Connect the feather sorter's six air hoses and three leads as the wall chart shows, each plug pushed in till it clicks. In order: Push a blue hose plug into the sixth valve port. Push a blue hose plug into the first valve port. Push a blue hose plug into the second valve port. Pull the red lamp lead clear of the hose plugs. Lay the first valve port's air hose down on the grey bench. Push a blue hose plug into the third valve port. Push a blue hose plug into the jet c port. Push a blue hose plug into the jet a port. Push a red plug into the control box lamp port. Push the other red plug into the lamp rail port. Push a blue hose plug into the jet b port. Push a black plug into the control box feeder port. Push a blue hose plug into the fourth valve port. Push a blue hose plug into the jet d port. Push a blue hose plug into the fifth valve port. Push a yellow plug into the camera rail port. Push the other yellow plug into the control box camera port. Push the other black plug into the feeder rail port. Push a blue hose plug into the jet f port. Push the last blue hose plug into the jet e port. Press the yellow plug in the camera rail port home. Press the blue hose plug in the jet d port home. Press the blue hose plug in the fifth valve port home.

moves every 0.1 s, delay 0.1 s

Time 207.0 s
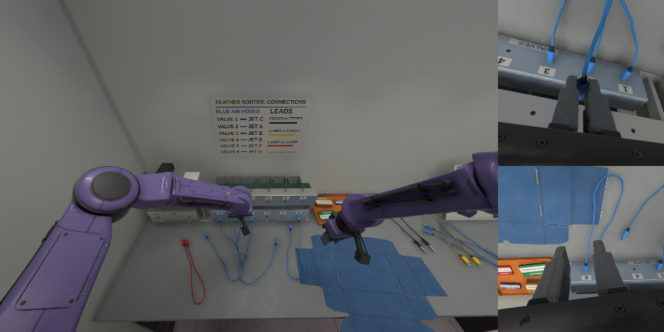C538 R572639319496599516402500480030e580516262 L493657357497593536400500492013e436561298 E500538

L528497516501506499500
L521498518
L513498518
L505499516
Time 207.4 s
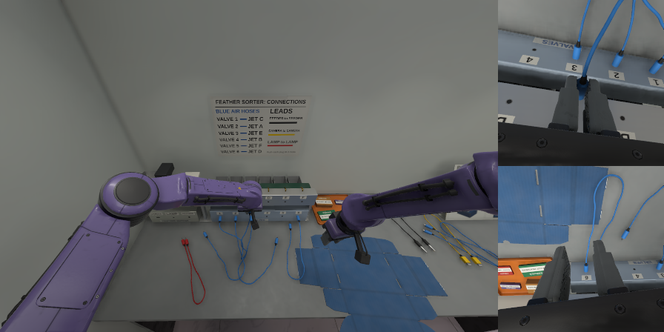C538 R572639319496599516402499480030e580516262 L503656362500593537400500499013e443566299 E500538

L500499512
L498500507500500500500
hold
hold
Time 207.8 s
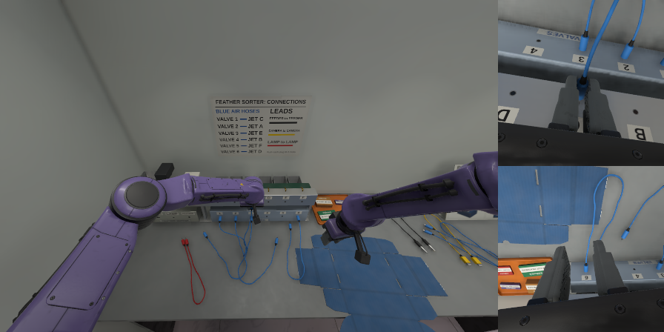C538 R572639319496599516402499480030e580516262 L504656367501593537400501499013e445569299 E500538

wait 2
L500499500
L501498500
L501497500
L501497501
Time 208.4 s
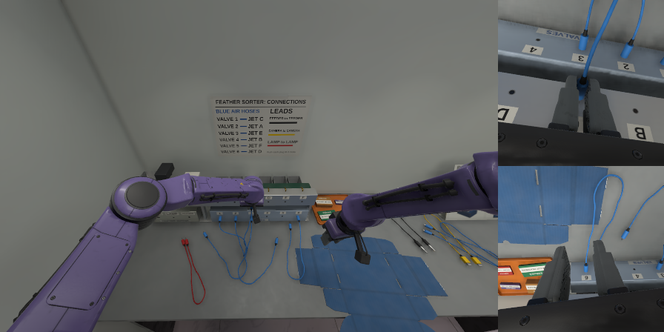C538 R572639319496599516402499480030e580516262 L504656367500593537400501499013e445569299 E500538

L501498501
hold
hold
hold
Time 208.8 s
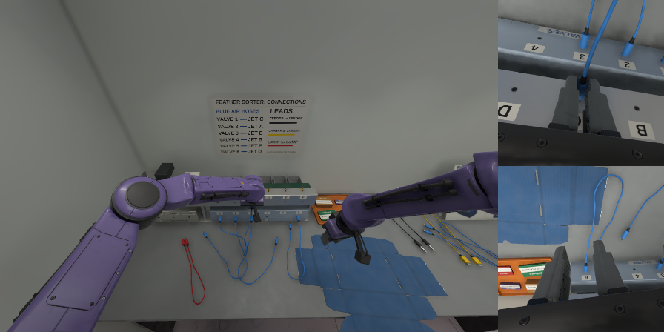C538 R572639319496599516402499480030e580516262 L505655368500593537400501499013e445568299 E500538

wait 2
L500500500
L500500501
L500500502
L500500503
L500500503
L500499503
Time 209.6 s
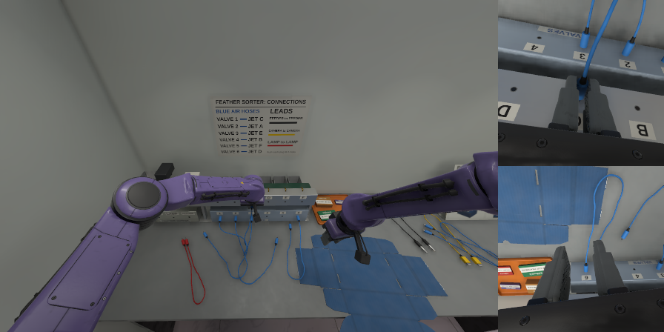C538 R572639319496599516402499480030e580516262 L505655368500593537400501499013e446569299 E500538

L500499504
L500499504
L500499504
hold
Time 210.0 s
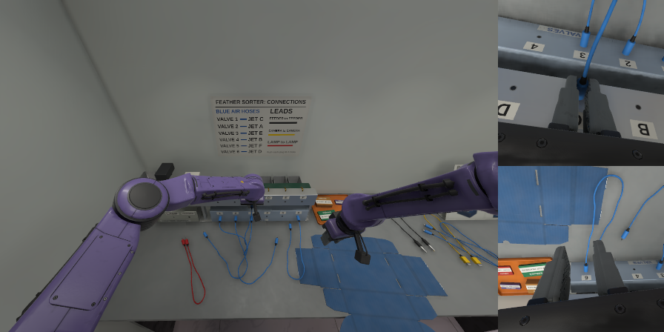C538 R572639319496599516402499480030e580516262 L505655369500593536400501499013e446570300 E500538

hold
L500500504
L500500505
L500500506
L500500507
L500500508
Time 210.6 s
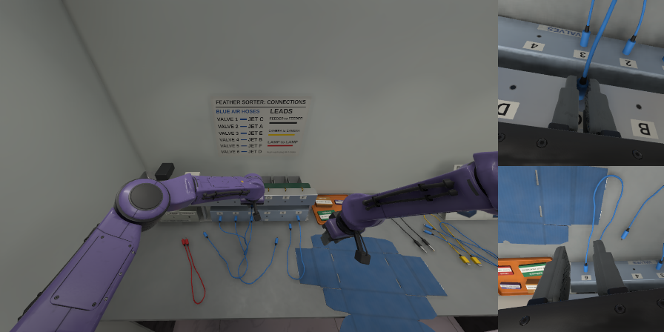C538 R572639319496599516402500480030e580516263 L505655370500593536400501499013e447570300 E500538

L500500509
L500500510
L500500509
hold
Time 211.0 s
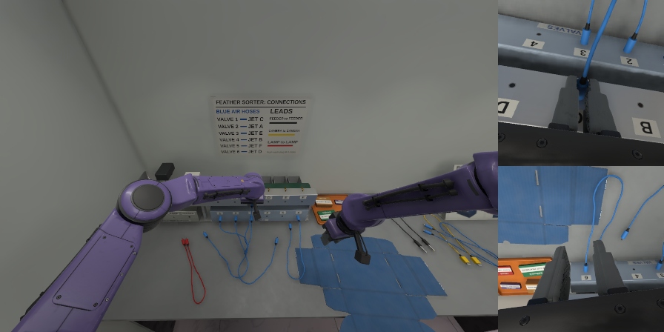C538 R572639319496599516402500480030e580516263 L505655371500593536400501499013e447571300 E500538

hold
hold
L499500505
L499500503e496500501
L499500501
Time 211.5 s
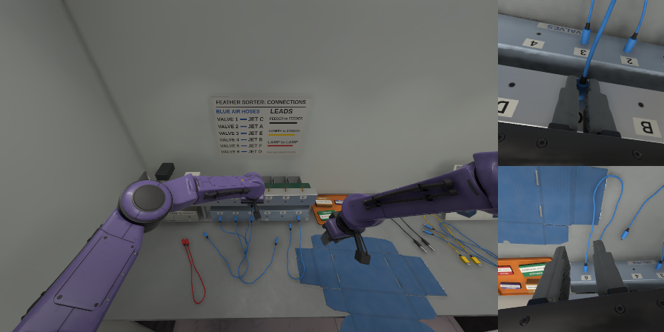C538 R572639319496599516402500480030e580516263 L505655371500593536400501499013e448571300 E500538

L499500499
L499500497
L500500495
hold
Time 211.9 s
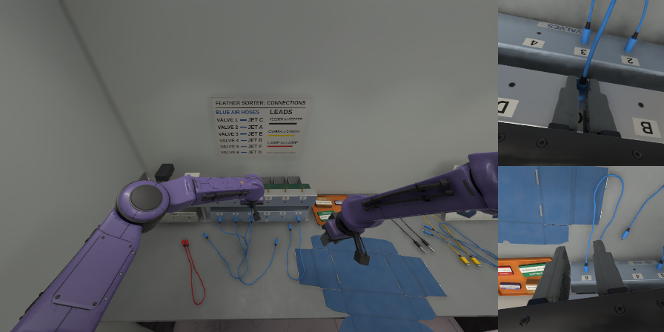C538 R572640319496599516402499480030e580516263 L504656370501593537400501499013e446571299 E500538

hold
hold
L500499496
L500499498499500500516
hold
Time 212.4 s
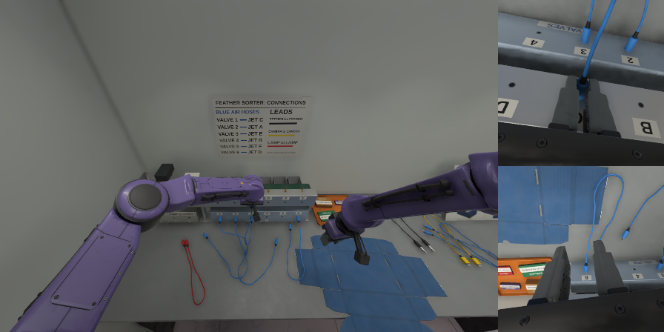C538 R572640319496599516402499480030e580516262 L504656370501593538400501500013e446571299 E500538

L499499499
hold
L500500500
L501493497
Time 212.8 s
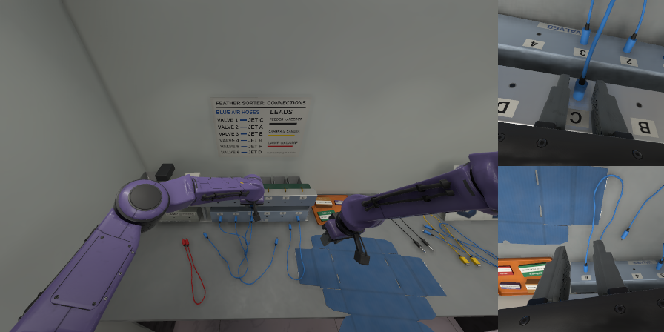C538 R572640319496599516402499480030e580516263 L504656370501593537400501500029e446571300 E500538

L500485492
L495479486500499500500
L487479482499497501500e482478496
L472485480499494501500
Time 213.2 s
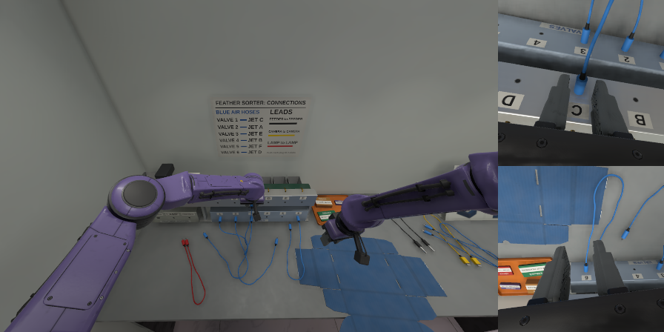C538 R572640319496599516402499480030e580516263 L504652367501593537400501499029e444567299 E500538

L459492480498491501500
L449498481498488500500e464480491
L447502483499487500500
L447508485499486500500e468490491
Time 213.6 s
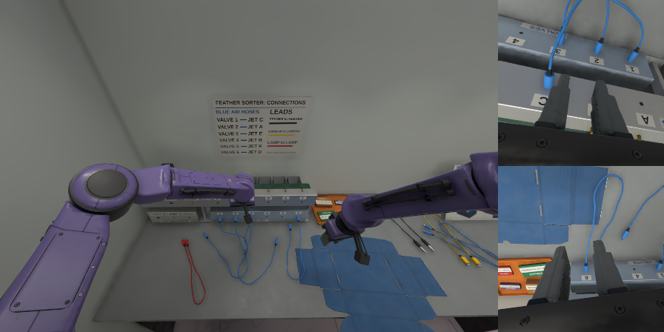C538 R572640319496599516402499480030e580516263 L492647360496593536401500490029e433558296 E500538

L449513487499486501500
L451519490499485501500e476500494
L452523492500486501500
L455529492500486500500
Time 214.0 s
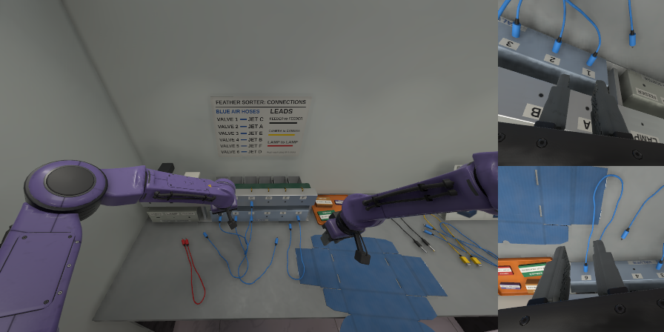C538 R572639319496599516402499480030e580516262 L473651355490594534404500472029e423554293 E500538

L458534492500486500500e486511499
L463539492499486500500
L467543493500486500500
L475547496500488500500e501526507
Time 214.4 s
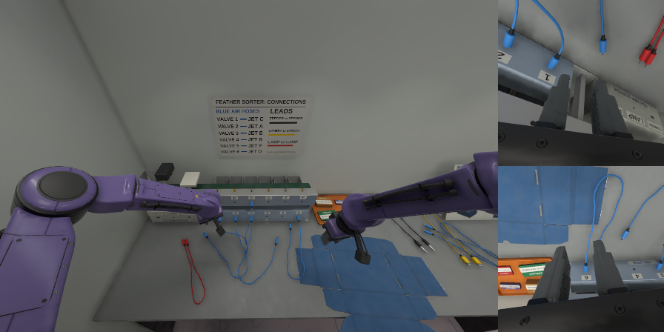C538 R572639319496599516402499480030e580516262 L458663352484594532410500456029e418558293 E500538

L481548498500490500504
L488544499500493500500
L493537501500494500497
L496529501e506523505
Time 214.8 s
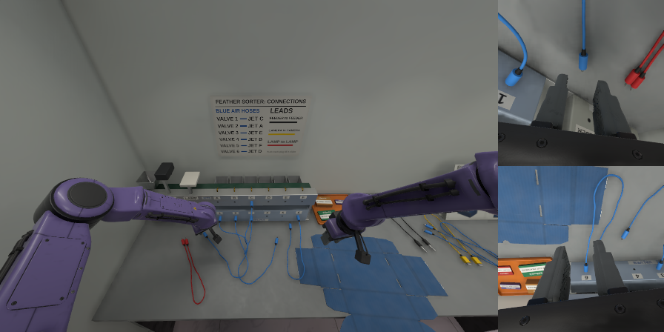C538 R572639319496599516402499480030e580516262 L450679351480594529417500444033e419567295 E500538

L498522501500497500500
L499512501
hold
hold
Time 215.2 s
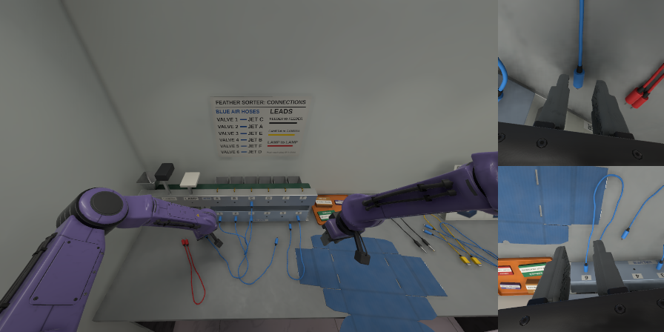C538 R572639319496599516402499480030e580516262 L448689351479594528420500440030e421575297 E500538

hold
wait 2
L500502501
L499505502501498500500
L499509502501497501500
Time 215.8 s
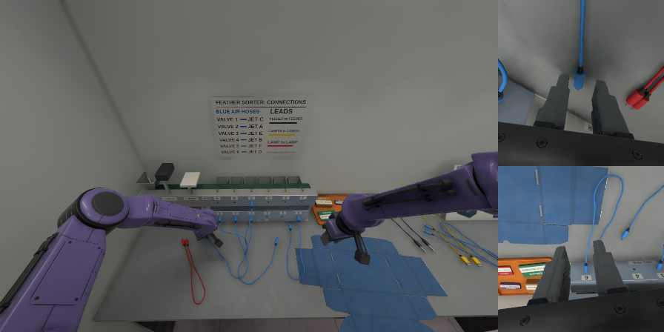C538 R572639319496599516402499480030e580516262 L448689352479594528420500440030e421575297 E500538

L499510503501496501500
L499510504500496501500
L498510504500496500500
L498508502501497500500
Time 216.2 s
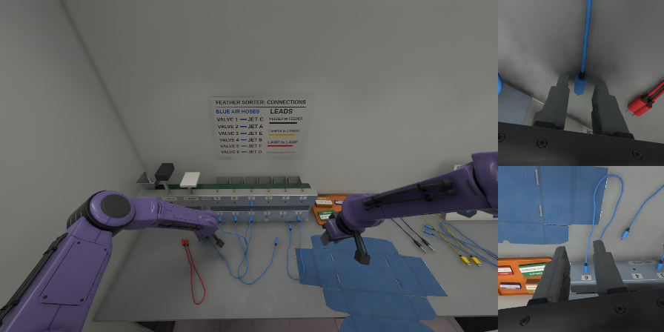C538 R572639319496599516402499480030e580516262 L448693353477593528423500437030e424578298 E500538

L499506502501497500500
hold
hold
hold
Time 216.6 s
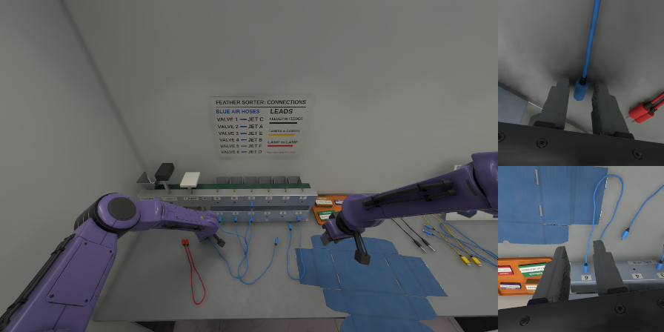C538 R572639319496599516402499480030e580516263 L448695354476593527425500434030e425581298 E500538

L499501500500500500471
hold
hold
hold
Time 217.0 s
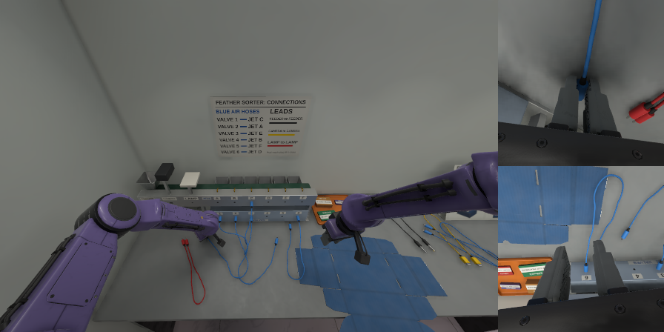C538 R572639319496599516402499480030e580516263 L448695354476593528425500434013e425581298 E500538

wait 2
L499496499
L500491498500501500500
L501483498500503500500
L502478497500504500500e490483497
L503472497500506500500
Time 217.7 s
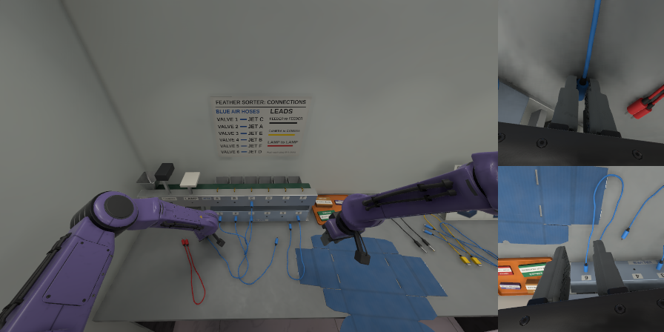C538 R572639319496599516402499480030e580516262 L448692353476593528424500435013e424578298 E500538

L503470497500507500500
L504468498500509500500
L504469499500510501500e488478493
L506470500500512501500
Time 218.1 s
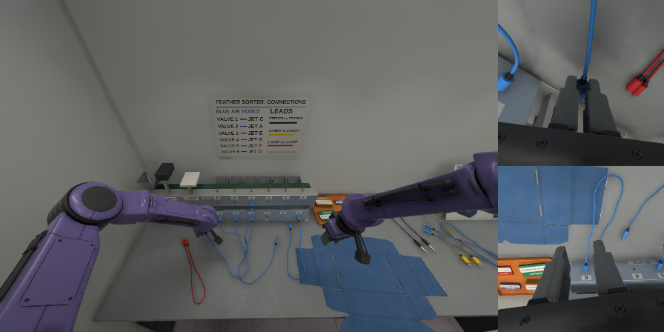C538 R572639319496599516402499480030e580516262 L449681352479593530419501442013e420569296 E500538

L507472500500513500500
L509474501500514500500
L509477502499514500500
L510479503499515500500
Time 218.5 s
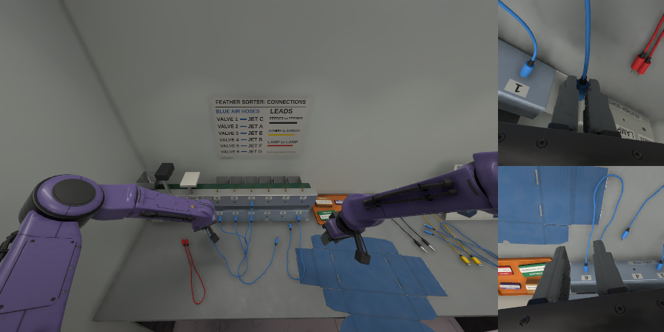C538 R572639319496599516402499480030e580516262 L451671352484593534410500456013e416562293 E500538

L510480503500515500500
L512481504500515500500e492494495
L514483505500514500500
L515484508500514500500
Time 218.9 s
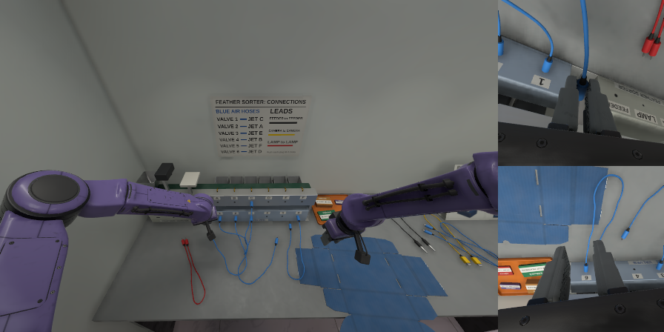C538 R572639319496599516402499480030e580516262 L455663353490593536404500473013e413558291 E500538

L516485510500514500500
R500500500 L517486514500514500500
L516488517500513500500
L512492519500510499500
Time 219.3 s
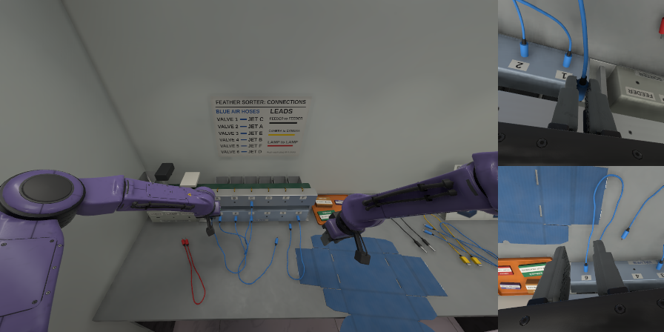C538 R572639319496599516402499480030e580516262 L461658357496593536400500491013e413558291 E500538

L507496519
L503499517
L501500513
L500499508
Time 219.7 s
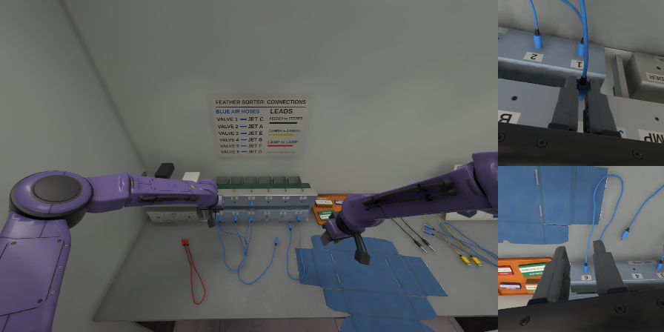C538 R572639319496599516402499480030e580516262 L464656363500593536400500500013e415560292 E500538

hold
hold
L500500500
hold
hold
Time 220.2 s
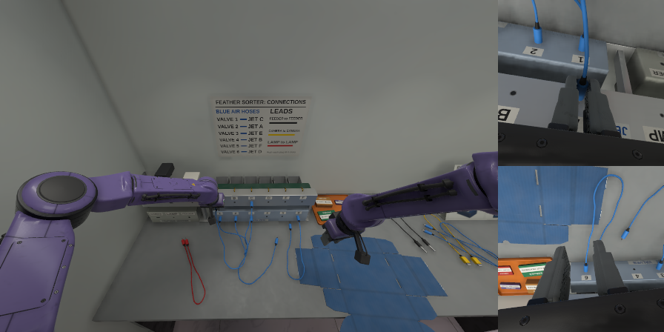C538 R572639319496599516402499480030e580516262 L464656366500593537400501500013e416560293 E500538

L500500501
L500499503e499504501
L501499504
hold
hold
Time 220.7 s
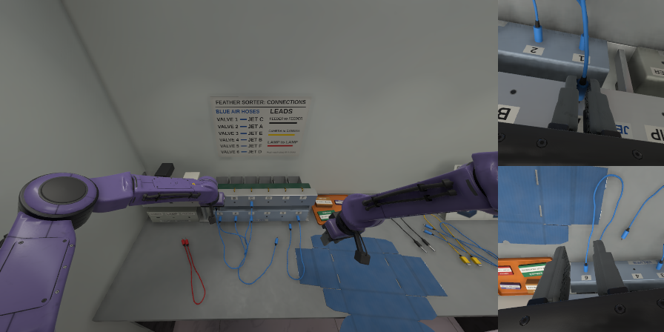C538 R572639319496599516402499480030e580516262 L464656366500593536400501500013e416561293 E500538

L500500501
hold
hold
hold
L500500501
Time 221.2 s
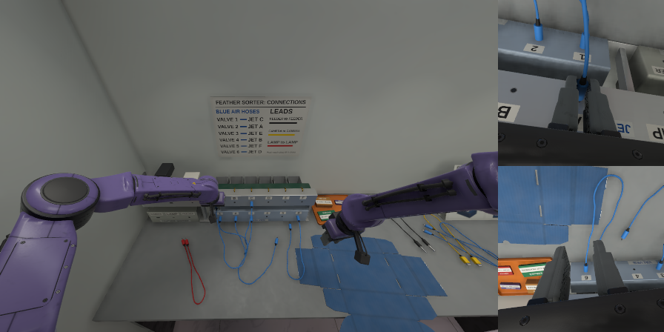C538 R572639319496599516402499480030e580516263 L465656367500593537400501500013e416562293 E500538

L500500502
L500500503
L500500503
L500500504
L500500505
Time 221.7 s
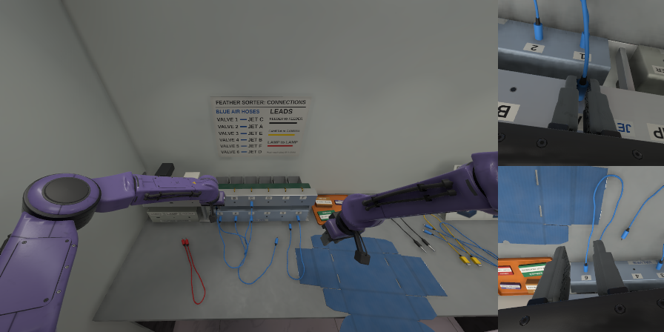C538 R572639319496599516402499480030e580516263 L465656368500593536400501500013e416562294 E500538

L500500505
L500500505
hold
hold
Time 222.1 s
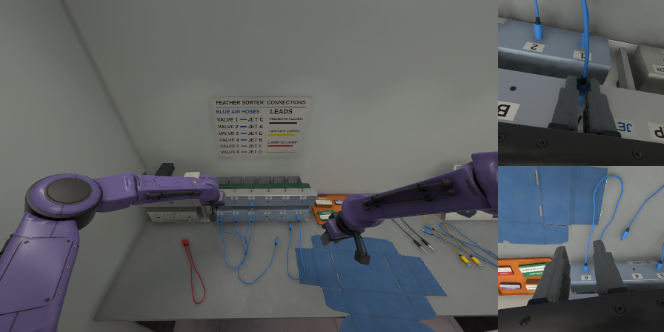C538 R572639319496599516402499480030e580516263 L465656368500593536400501500013e417562294 E500538

L499500506
L499500507
L499500508
L499500508
L500501509
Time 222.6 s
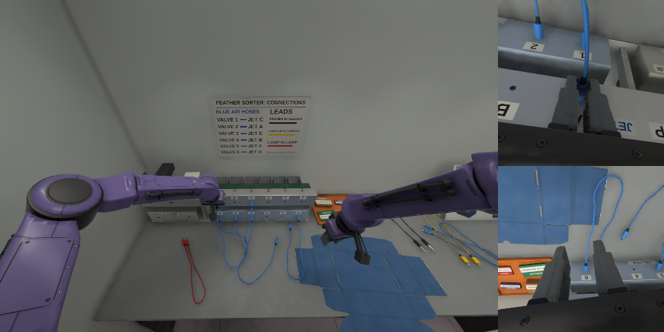C538 R572639319496599516402499480030e580516263 L464656369500593536400501500013e417563295 E500538

L500501509
L500501508
L500501509
hold
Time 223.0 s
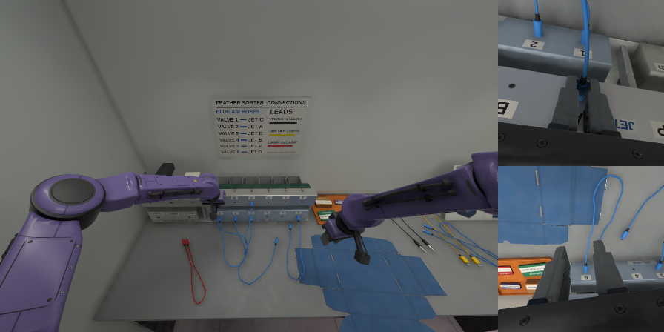C538 R572639319496599516402500480030e580516264 L465656370500593535400500500013e418563295 E500538

hold
hold
L500501507
L500501505
L500501504
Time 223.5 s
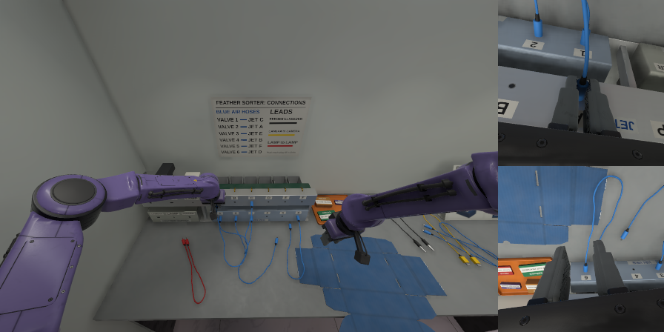C538 R572639319496599516402500480030e580516264 L465656370500594535400500500013e418564296 E500538

L500500502
L500500500
L500500498
hold
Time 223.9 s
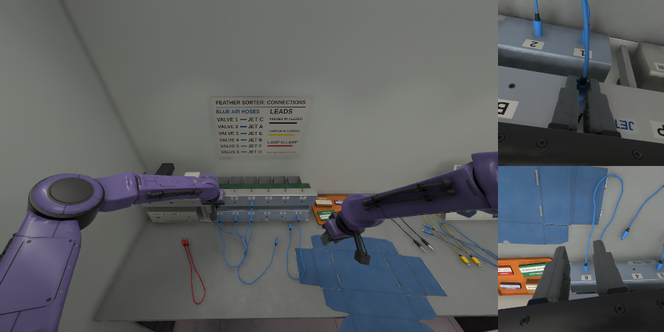C538 R572639319496599516402499480030e580516263 L465656369500593536400500500013e417562294 E500538

hold
hold
L501500497
hold
L501500496
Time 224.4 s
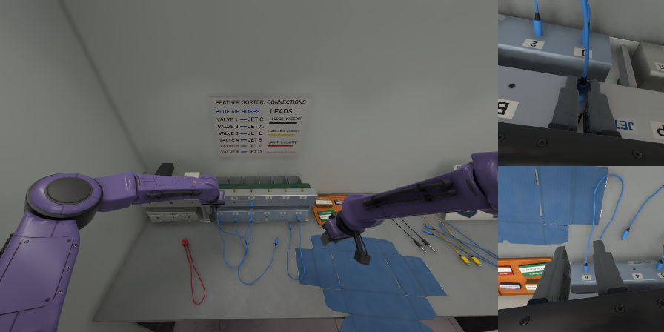C538 R572639319496599516402499480030e580516262 L464656369500593537400501500013e417562294 E500538

hold
hold
L500500498
L500500499499501500515
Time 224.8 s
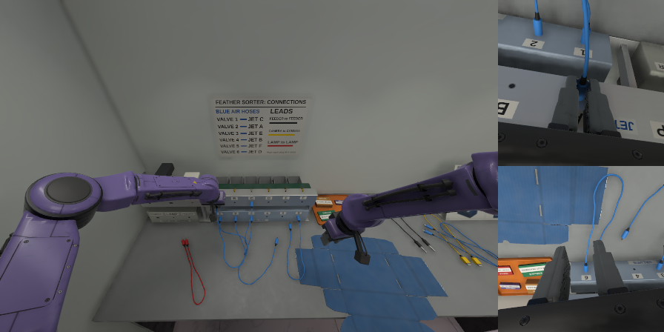C538 R572639319496599516402499480030e580516262 L465656369500593537400500500013e417562293 E500538

L499500499499500500513
hold
L499500500500500500500
L500499500
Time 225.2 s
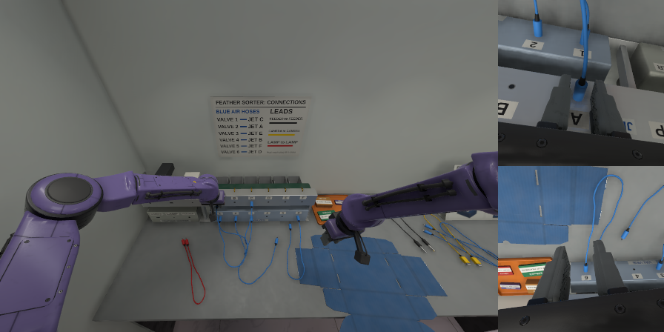C538 R572639319496599516402499480030e580516263 L464656369500593537400500500026e417562294 E500538

L501493497
L500486492e493492495
L498481484500499500500
L493481476499498500500
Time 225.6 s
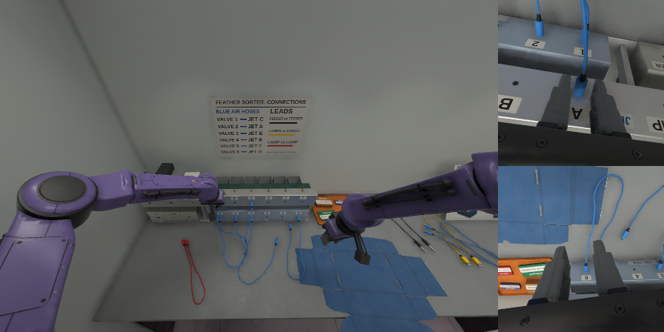C538 R572639319496599516402499480030e580516262 L464652367500593537400500500026e416560293 E500538

L483489469498496500500
L472500464496493500500e475487483
L466507461495491500500
L465510460495490500500e472495482
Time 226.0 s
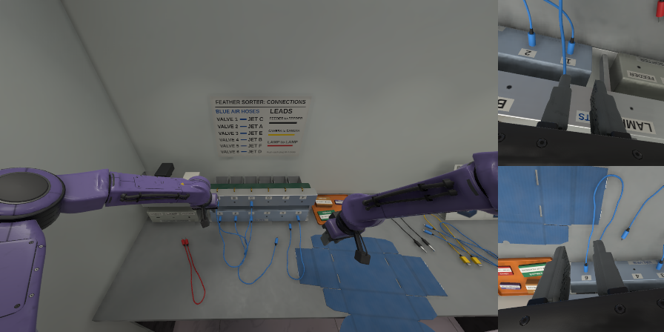C538 R572639319496599516402499480030e580516262 L458649356499594534400501494026e409554288 E500538

L468513458495489500500
L471517457495489500503
L477522456494490500500e481502486
L482526455494491499494
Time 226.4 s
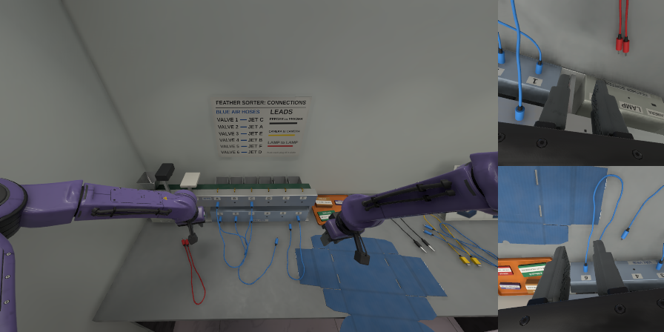C538 R572640319496599516402499480030e580516263 L447655341495596529402500481029e400553281 E500538

L487530456495492499500
L490533458495493499500
L493536460495493499500e493515501
L495537462496494499495
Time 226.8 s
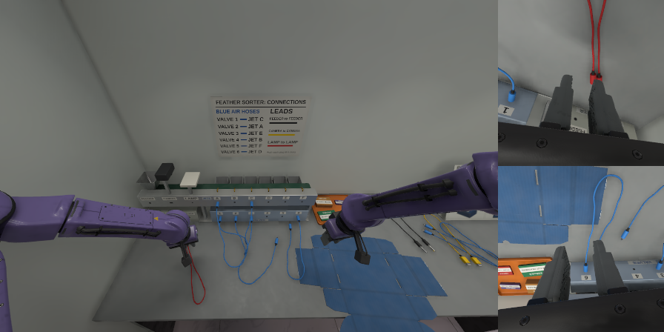C538 R572639319496599516402499480030e580516262 L442665325494597522404500472023e395555278 E500538

L497539464496494499500
L499539466496495499500
L501536470497496499500
L502531475498497499497e500523506
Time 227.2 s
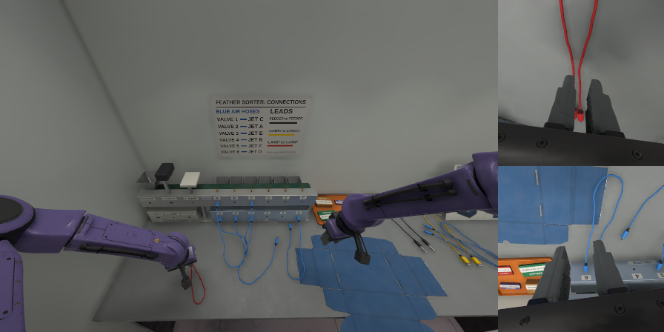C538 R572639319496599516402499480030e580516262 L441680312494598517407500464018e395562280 E500538

L503524482498498499500
L503518487
L502510493
hold
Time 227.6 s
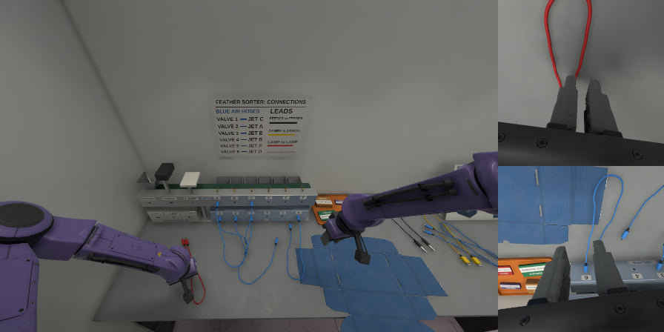C538 R572639319496599516402499480030e580516262 L442688306494599514407500462015e395569282 E500538

hold
hold
L501503500
L502507499
L503512499
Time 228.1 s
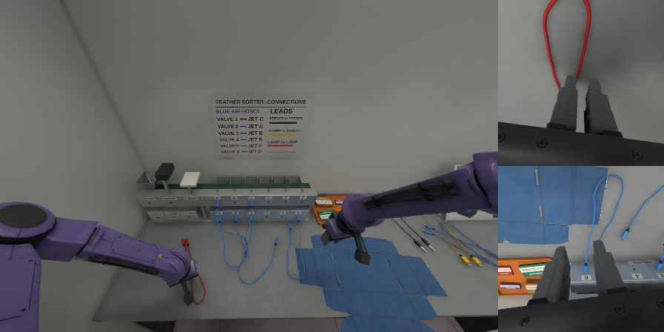C538 R572639319496599516402499480030e580516262 L443689305494599514407500462015e395570283 E500538

L503515500
L500514503500499499500
L495512506500498499503
L490507510501497499500
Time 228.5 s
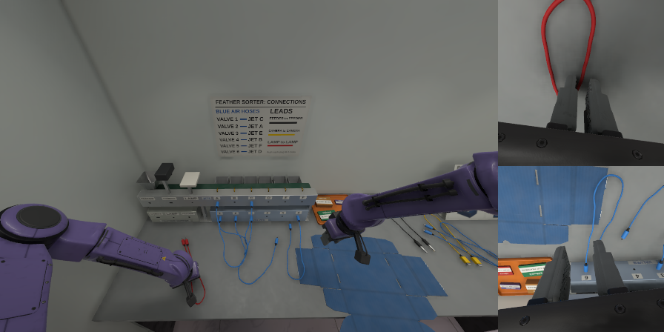C538 R572639319496599516402499480030e580516262 L443694306495599514408500462015e397574285 E500538

L486504514501496500495
L485500517500496500500
L485500519500496500500
L485500519500497500500
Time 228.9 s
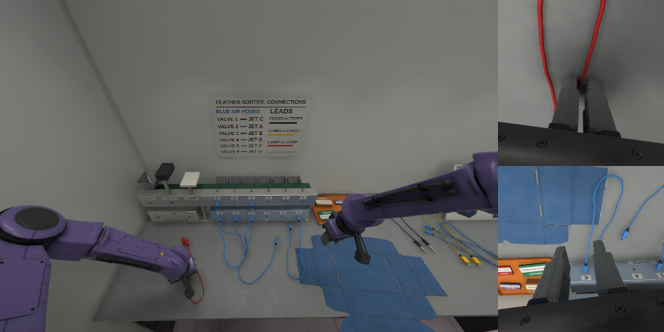C538 R572639319496599516402499480030e580516263 L438695311494599514410501457012e396574285 E500538

L486500518500497500500
L485500518
L484500518
L484501517
